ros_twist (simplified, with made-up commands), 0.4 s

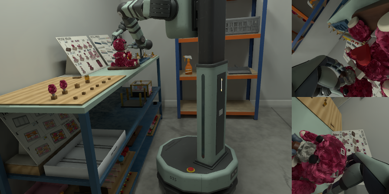R 690 1 966, 24 -4 -97, 18 98 1, 61, tips 12 -10 103, 13 89 104, 6 37 63, -8 34 55. L 577 -20 942, 90 44 0, -44 90 -1, 14, tips 12 -26 104, 20 -51 105, 5 -53 105, -8 -36 47. Base. Camera -654 1120 1026, 66 -69 -28, -73 -68 -7

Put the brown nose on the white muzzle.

right_twist: {linear: {x: 0.000, y: 0.000, z: 0.000}, angular: {x: 0.00, y: 0.00, z: 0.00}}
right_gripper: {position: 0.061}
right_thumb: {thumb_x: 0.000, thumb_y: 0.000, thumb_z: 0.000}
right_index: {index_x: 0.000, index_y: 0.000, index_z: 0.000}
right_middle: {middle_x: 0.000, middle_y: 0.000, middle_z: 0.000}
right_ring: {ring_x: 0.000, ring_y: 0.000, ring_z: 0.000}
left_twist: {linear: {x: 0.004, y: 0.003, z: 0.001}, angular: {x: 0.00, y: 0.00, z: 0.00}}
left_gripper: {position: 0.000}
left_thumb: {thumb_x: 0.000, thumb_y: 0.000, thumb_z: 0.000}
left_index: {index_x: 0.000, index_y: 0.000, index_z: 0.000}
left_middle: {middle_x: 0.000, middle_y: 0.000, middle_z: 0.000}
left_ring: {ring_x: 0.000, ring_y: 0.000, ring_z: 0.000}
cmd_vel: {linear: {x: 0.000, y: 0.000}, angular: {z: 0.000}}
